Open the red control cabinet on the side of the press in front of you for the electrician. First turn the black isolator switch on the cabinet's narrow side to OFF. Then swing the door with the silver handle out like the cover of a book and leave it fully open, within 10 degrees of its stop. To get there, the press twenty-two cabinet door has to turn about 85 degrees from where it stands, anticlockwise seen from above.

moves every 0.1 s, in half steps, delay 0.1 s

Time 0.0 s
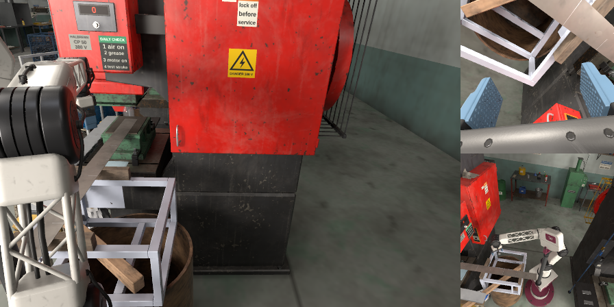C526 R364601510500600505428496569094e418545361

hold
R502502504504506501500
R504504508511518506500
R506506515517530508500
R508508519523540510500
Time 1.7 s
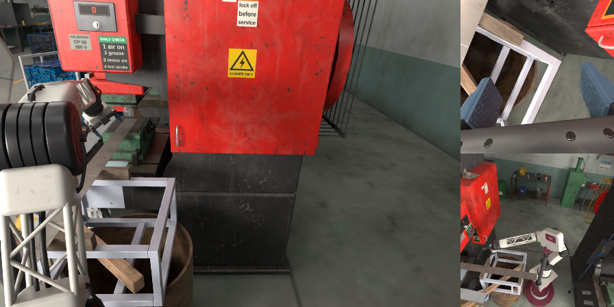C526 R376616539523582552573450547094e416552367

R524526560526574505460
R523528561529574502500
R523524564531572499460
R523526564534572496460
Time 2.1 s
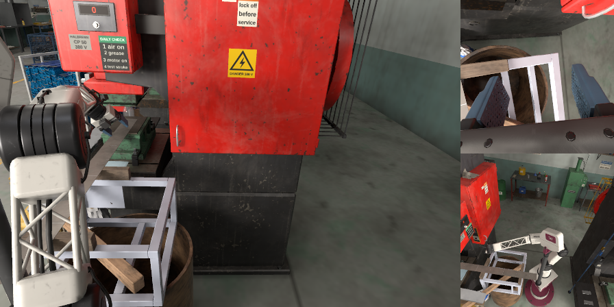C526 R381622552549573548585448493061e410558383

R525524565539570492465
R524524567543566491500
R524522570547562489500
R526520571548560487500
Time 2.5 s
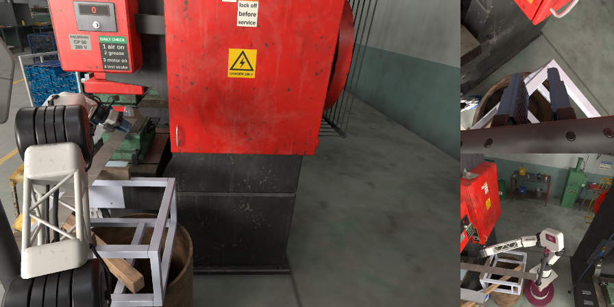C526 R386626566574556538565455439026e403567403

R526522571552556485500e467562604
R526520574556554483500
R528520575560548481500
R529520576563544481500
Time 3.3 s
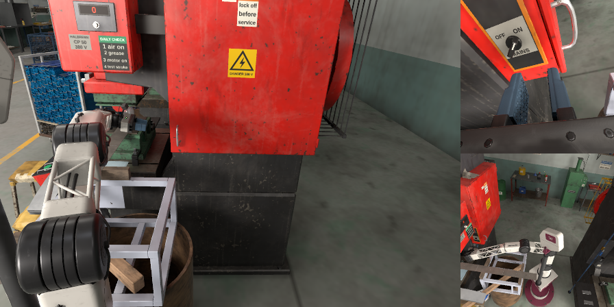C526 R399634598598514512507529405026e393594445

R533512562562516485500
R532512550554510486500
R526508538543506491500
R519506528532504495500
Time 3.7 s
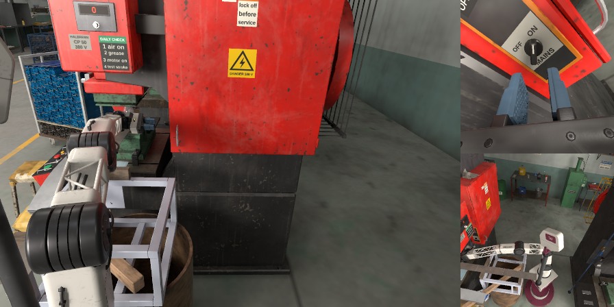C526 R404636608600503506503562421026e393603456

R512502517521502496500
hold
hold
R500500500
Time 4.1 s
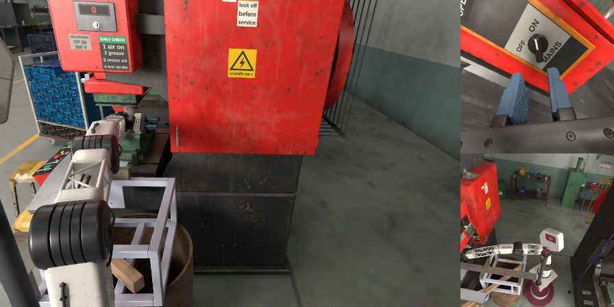C526 R406637611600500505503571430026e394608460

hold
R503500500e502506497
R512496494
R523492490
R535490487
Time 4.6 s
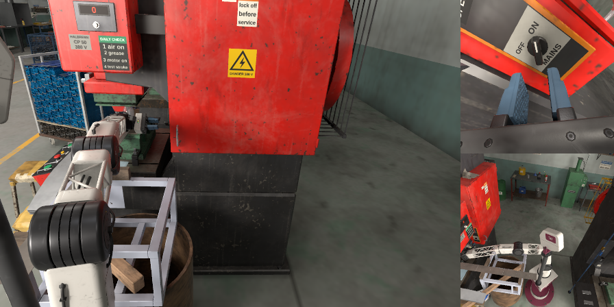C526 R409636610600500505503571429026e395607458

R543492488
R543494491
R539494495
R532500498
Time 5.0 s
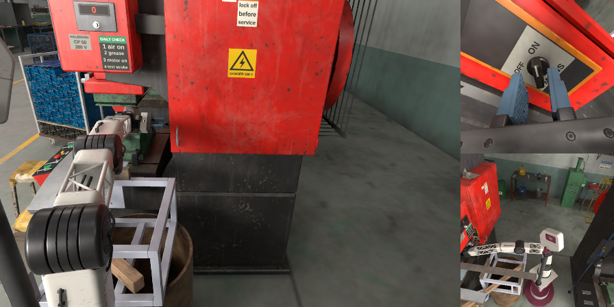C526 R418635608600500505504571429026e399605455

R524498499
R513500500
hold
hold
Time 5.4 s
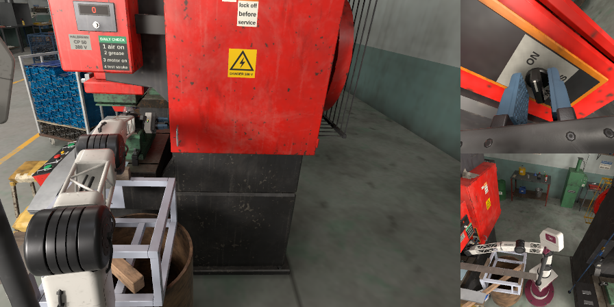C526 R421634608600500505503571429026e400605455

R500500500500500500474
hold
hold
hold
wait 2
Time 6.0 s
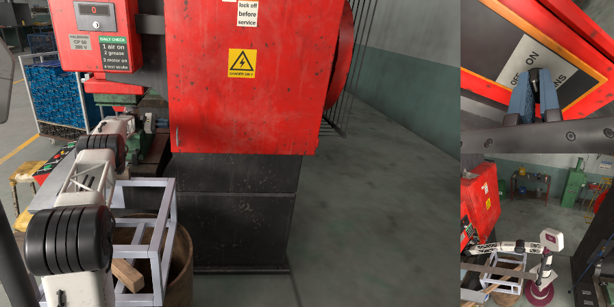C526 R421635608600500505503571429010e400605455

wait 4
R500500500483500499500
R500500500466500498500
R500500500446500498500
R500500500428500497500
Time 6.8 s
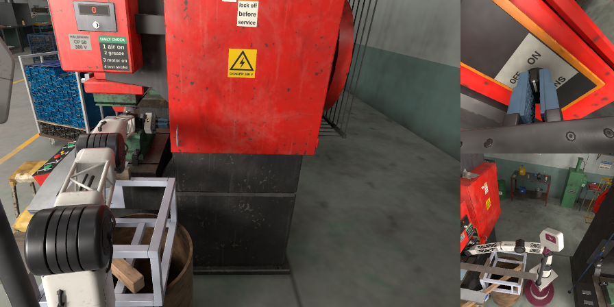C526 R421635608600500505504558418010e400602455

R500500500414500496500
R500500500410500495500
R500500500407500496500
R500500500407500496500
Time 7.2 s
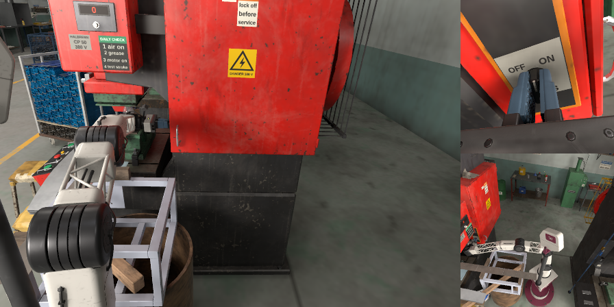C526 R421635608600500505505498400010e400596457

R500500500414500496500e499482504
R500500500423500498500
R500500500436500498500
R500500500451500497515
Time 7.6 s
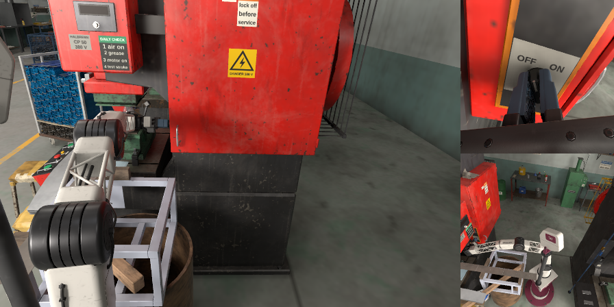C526 R421635608600500505504441419010e400592458

R500500500473500499514
hold
hold
hold
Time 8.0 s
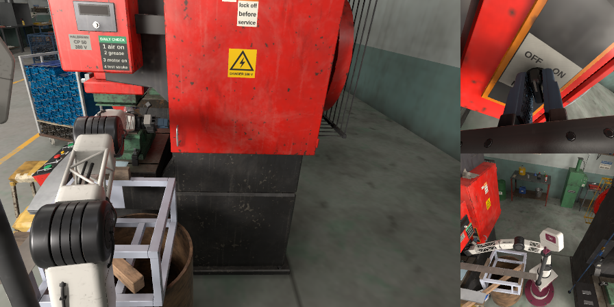C526 R421635608600500505503429430024e400591458

hold
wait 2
R481498498502498501500
R465498493503496505500
R460498486507492511500
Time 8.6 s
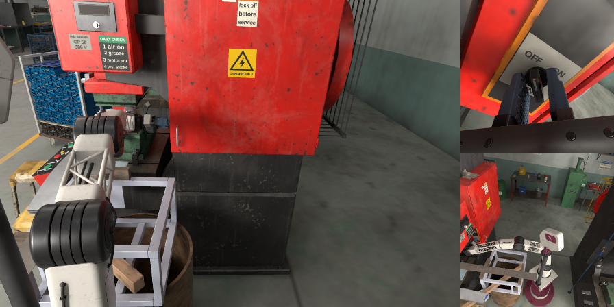C526 R418634608600501506505429430024e398590457

R468498480510488516500
R475498473514482521500
R483500466516480525500
R490498464516480528500
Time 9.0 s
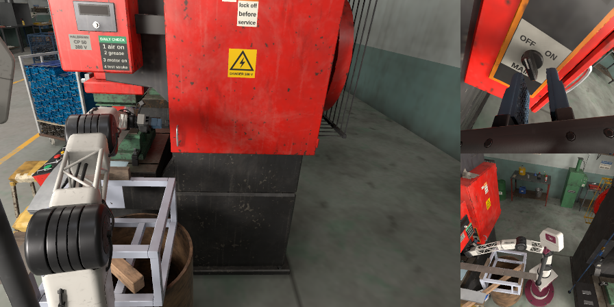C526 R412634603598512517521437425024e398584446

R497498465513480528500
R502496466512480530500
R504498462512482530500
R507498462511482531500
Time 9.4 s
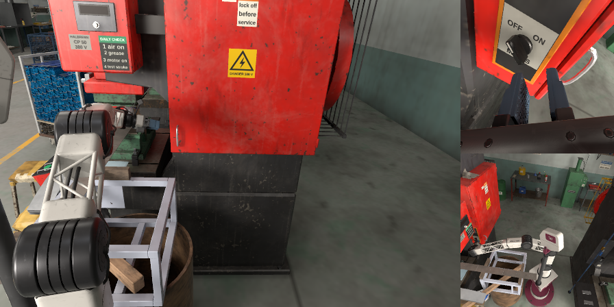C526 R412634595590530532543451424024e402576430

R510498462508482532500
R515498461505484532500
R521498460504484534500
R525498461503484535500
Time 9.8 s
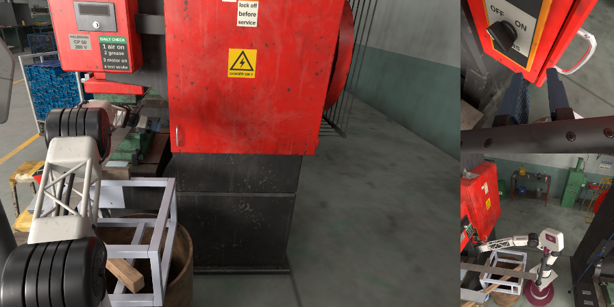C526 R414633587576547545562468428024e408570414

R525500461501486534500e527478430
R532502462498488534500e528480435
R540500462497488536500
R546500467495490532500
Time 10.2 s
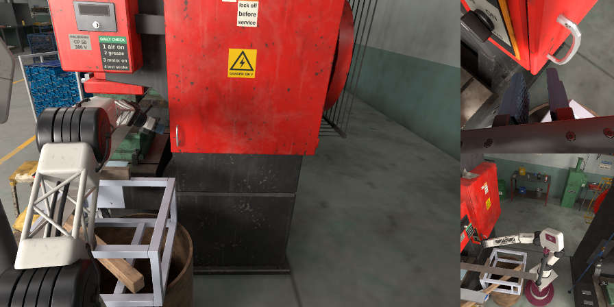C526 R421634579557563552575486435024e414565400

R547502473493492528500
R545504482494496523500
R541502489495498519500
R525506497
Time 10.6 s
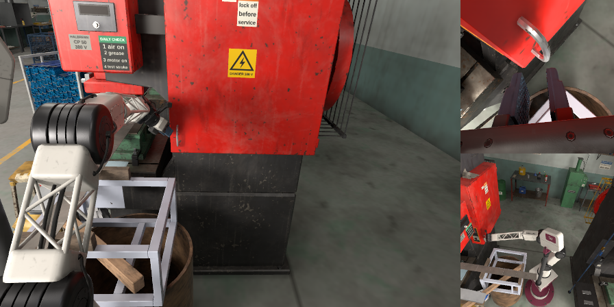C526 R429634574543574552579497439024e416561396

R508502499
hold
hold
hold
R503504502500492500500
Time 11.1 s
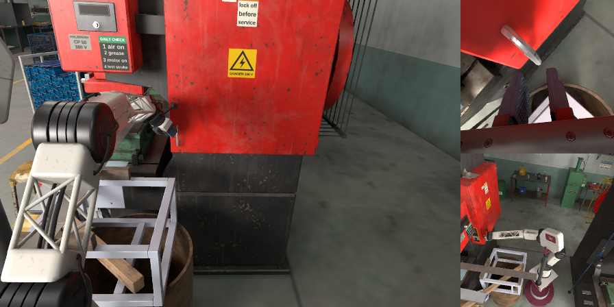C526 R432634574539576551580500439024e417561395

R508510506500484500500
R511518511499478502500
R513524516499476502500
R515528517500476500500
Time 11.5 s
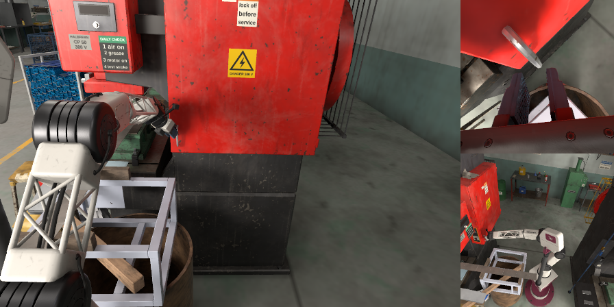C526 R434637575532577555586500450024e419560396

R515530520500478500500
R514530521500484500500
R510526520500490500500
R508520516
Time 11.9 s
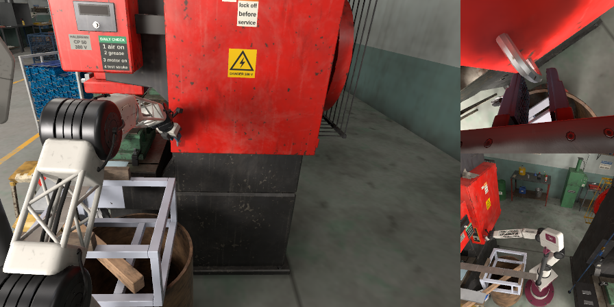C526 R437643579524577559592500462024e420560401

R506516512500498500500
hold
hold
hold
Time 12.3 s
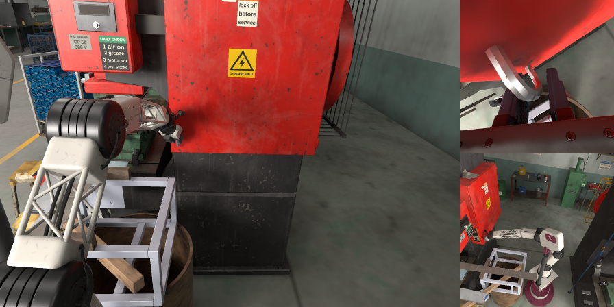C526 R438646582523577559593500463024e420561402

R500500500500500500476
hold
hold
hold
hold
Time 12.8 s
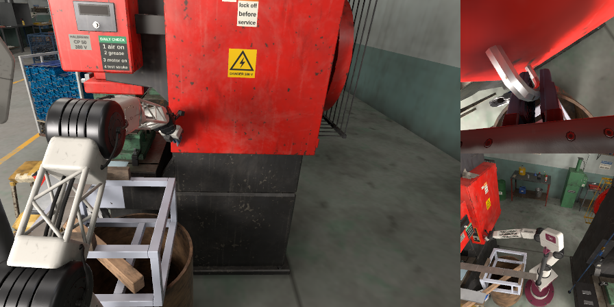C526 R438646582523577559593500463010e420561402

hold
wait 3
Re501484506
Re500472510
Re500468510
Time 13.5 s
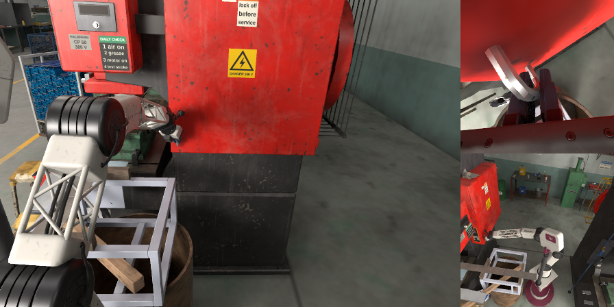C526 R438646581523577560593500463010e420558403

Re501470511
Re500472510
Re500472510
Re501472511
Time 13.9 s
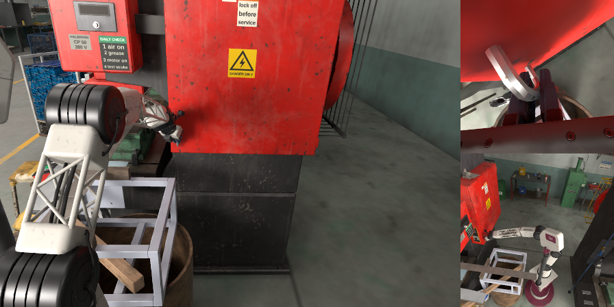C526 R438646581524577560593500463010e420552406

Re500474510
Re500476510
Re501476511
Re500478510
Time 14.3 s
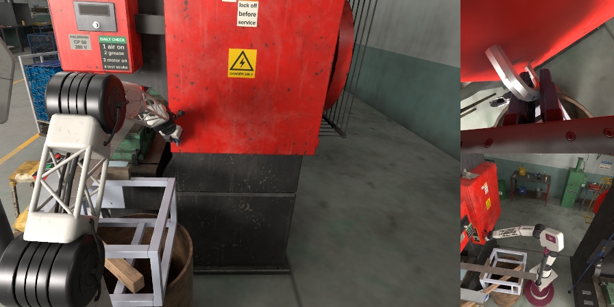C526 R438646581523577560593500463010e420547408

Re500478510
R500500497
R501500486500496500500
R502500468500494500500
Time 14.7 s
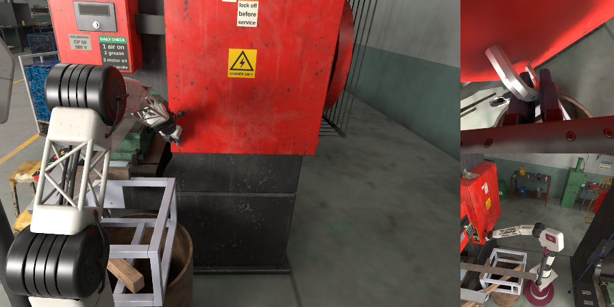C526 R438646580523577560593500464010e420544408

R506500451500492500500
R508500435500490500500
R512500420500488500500
R516500406500486500500
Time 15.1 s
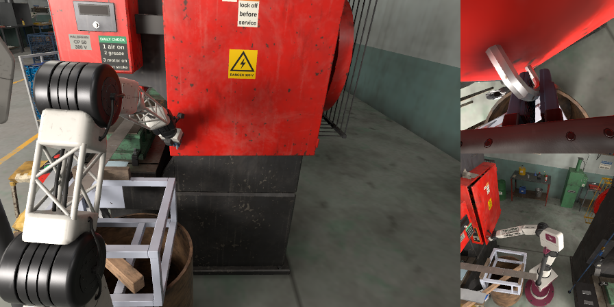C526 R440646567518577562596500472010e421540396

R522500395500484500500
R525500390498484499500
R531500389497482500500
R534500389497482500500
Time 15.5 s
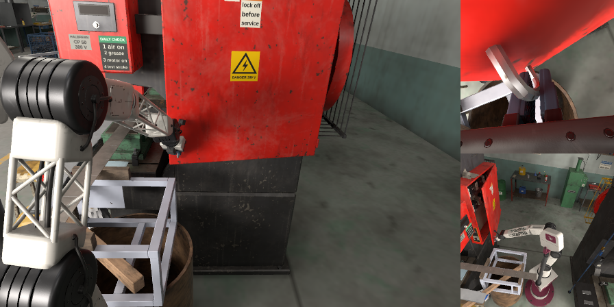C526 R444646548511576564598500482010e421537380

R538500390497482500500
R542500391498482499500
R546500393498482499500
R550500394498484499500
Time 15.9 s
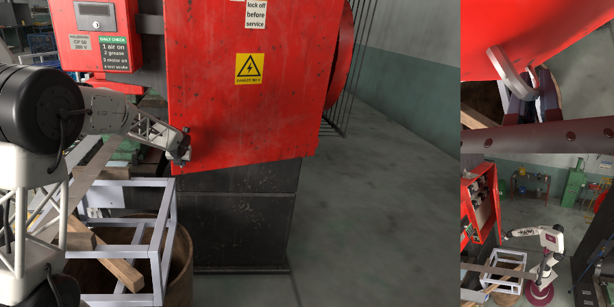C526 R454646522501577564600500498010e417537355

R554500395498484499500
R558500398498482499500e463512438
R559500402500482500500e459506452
R563500404500482500500
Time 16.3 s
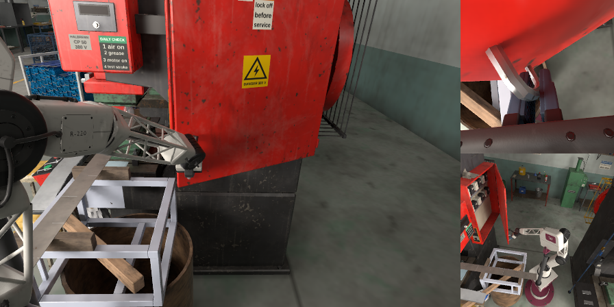C526 R466646500493577564599500512010e409540341

R564500408498482499500
R566500412498484499500
R568500416498486499500
R569500419500486500500
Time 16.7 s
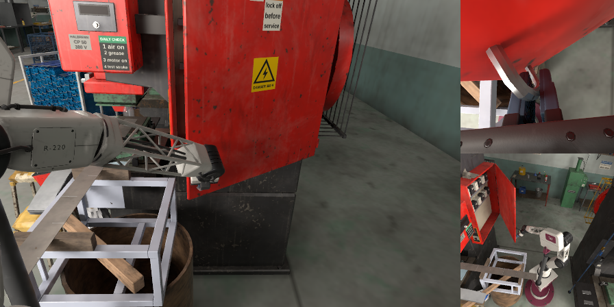C526 R480646481484576562597500524010e400542338

R572500422500488500500
R576500422500488500500
R579500425500490500500
R582500427502494501500
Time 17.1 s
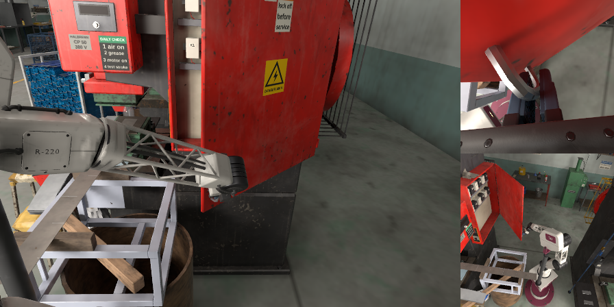C526 R496646464478576561594500534010e397542343

R587500428504496501500
R590500431504496501500
R593500433504498501500
R596500436504500501500
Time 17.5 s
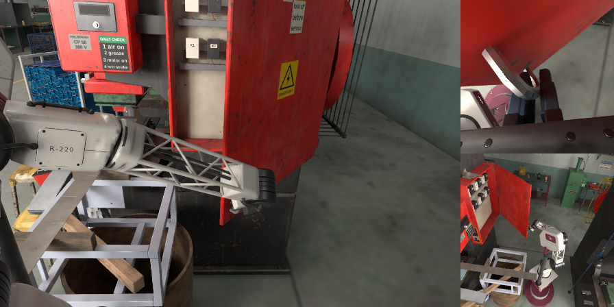C526 R514646450475574563593500537010e402542352

R601500439506500502500
R603500441506500502500
R604500445506500502500
R606500449506502502500
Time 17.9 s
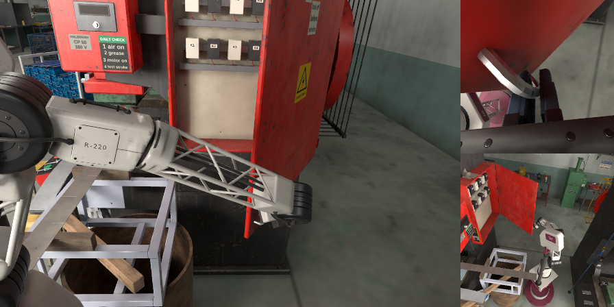C526 R535646437474571565593500538010e416541360

R608500453506502502500
R610502457506500502500
R612502461506500502500
R612502464506500502500
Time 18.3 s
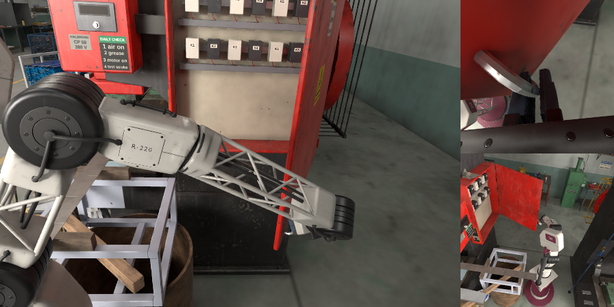C526 R558646428472568568592500538010e435542365

R614502468506498502500
R615502471504494501500
R615502476504494501500
R616502479504492501500
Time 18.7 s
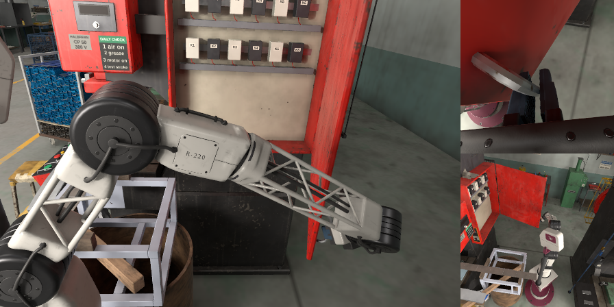C526 R582646422468566568591500542010e458545367

R609502484502490501500
R601502488502490501500
R585502493500490500500
R571502494500492500500
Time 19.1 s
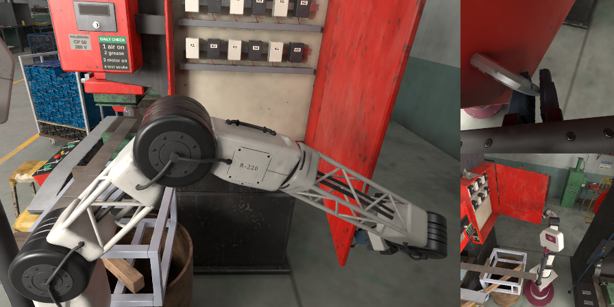C526 R603646419462565566587500550010e479551368

R554502496500494500500
R540502498500496500500
R523502500500498500500
hold
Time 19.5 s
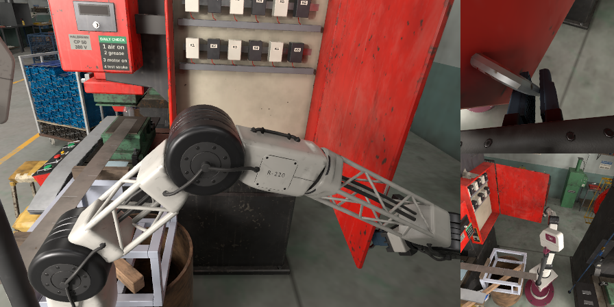C526 R611646419459565565585500553010e488555369

hold
hold
R500502500500500500514
hold
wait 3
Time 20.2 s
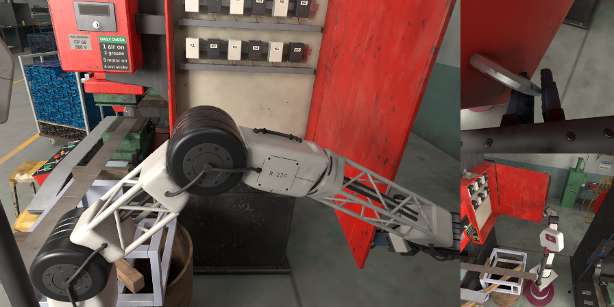C526 R612646419459564565585500553024e488555369

hold
R504500495
R511500483
R518500468
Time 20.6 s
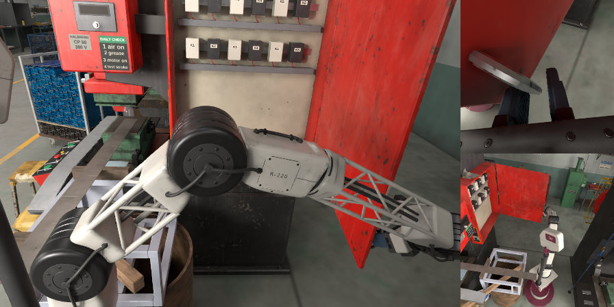C526 R613646417459565565585500553024e489555369

R521500453
R524500440
R522500423
R517500414500500500521
